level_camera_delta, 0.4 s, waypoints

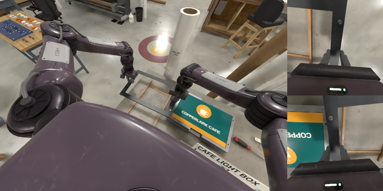R 226 631 325, 0 100 0, -89 0 46, 32. L -107 631 499, 0 100 0, -89 0 46, 32. Base. Head 32 60. Camera 1607, 0 87 49, 100 0 0

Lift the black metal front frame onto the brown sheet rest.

R481510509501509500468 L498511533501509500468 B500501500 E499500
